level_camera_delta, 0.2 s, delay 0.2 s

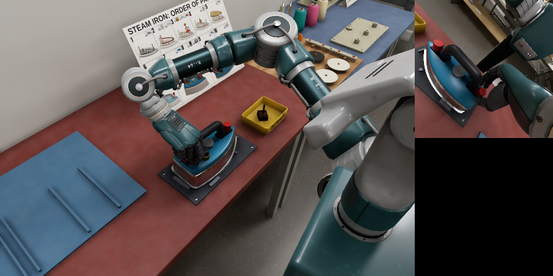R -52 604 514, -1 100 0, 89 0 -46, 25, tips 15 26 124, 24 67 125, 7 67 125, -10 40 66, -21 39 60. Base. Camera 707, 0 72 69, 100 0 0

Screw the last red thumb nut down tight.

R500500500500499500493t500504500i500496500m500496500r500500499l500500500 B500500500
